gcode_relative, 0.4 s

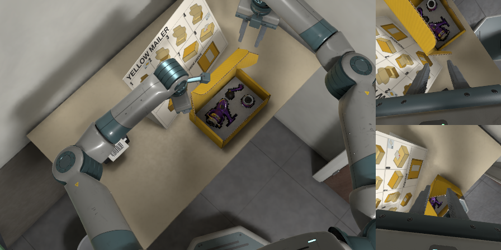R 784 -218 1065, -7 11 -99, -57 -82 -5, 44. L 632 46 1065, 7 -12 -99, -100 -2 -7, 49. Base. Camera 137 149 2368, 30 -7 -95, -26 -96 -1

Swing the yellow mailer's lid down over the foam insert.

T1 G91 G1 X1.8 Y0.4 Z-0.7 A0.2 B-0.2 C1.9 S48.9
T2 G91 G1 X0.0 Y0.1 Z0.4 A0.0 B0.1 C0.0 S45.7
